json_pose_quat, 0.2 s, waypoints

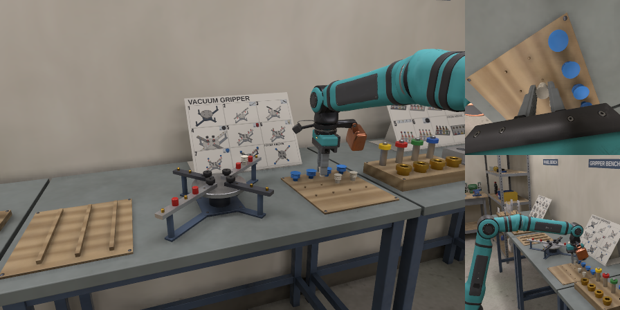R 749 -124 54, 0 1 -100, 94 -35 0, 22. Camera -25 487 412, 89 -35 -30, -37 -93 -2
{"arm": {"position": [0.749, -0.124, 0.054], "rotation": [0.002, -0.822, -0.569, -0.002], "gripper": 0.022}}

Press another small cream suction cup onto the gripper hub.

{"arm": {"position": [0.751, -0.120, 0.069], "rotation": [0.002, -0.820, -0.573, -0.002], "gripper": 0.000}}
